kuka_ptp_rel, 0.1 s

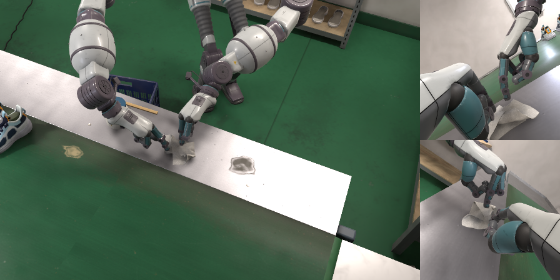R joints -48 113 71 57 139 -59 -69, 822 -648 829, 7 6 -100, 72 69 9, 0, tips 44 96 117, 40 136 150, 8 50 80. L joints 117 -16 -93 52 31 -27 57, 867 -521 850, 36 -38 -85, -59 61 -52, 0, tips 30 -54 100, 26 -59 153, 8 -54 93. Torso joints 292. Camera 1679 -797 1997, -55 25 -80, 37 93 4

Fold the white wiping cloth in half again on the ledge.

R: PTP_REL {A1 0.07, A2 -0.06, A3 -0.01, A4 0.14, A5 -0.08, A6 0.04, A7 0.08}
L: PTP_REL {A1 0.01, A2 0.08, A3 0.04, A4 0.15, A5 -0.09, A6 -0.07, A7 0.07}
